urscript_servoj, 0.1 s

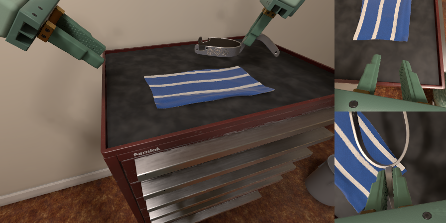R joints 131 56 -73 77 152 -133 20, 625 -362 95, 20 27 -94, 83 -56 2, 10. L joints 115 25 -50 94 139 -108 9, 565 17 123, 5 -66 -75, -98 11 -17, 30. Torso joints 87. Camera 277 -25 228, 70 -22 -68, -29 -96 0
servoj([2.2785, 0.9817, -1.2698, 1.3463, 2.6527, -2.3249, 0.3488]) # right
rq_move(232) # right
servoj([1.9987, 0.4408, -0.8793, 1.6490, 2.4185, -1.8820, 0.1573]) # left
rq_move(186) # left
set_torso([0.087])

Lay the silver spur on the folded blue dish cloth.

servoj([2.2755, 0.9525, -1.2616, 1.4077, 2.7298, -2.3406, 0.2994]) # right
rq_move(255) # right
servoj([1.9983, 0.4417, -0.8789, 1.6504, 2.4182, -1.8815, 0.1576]) # left
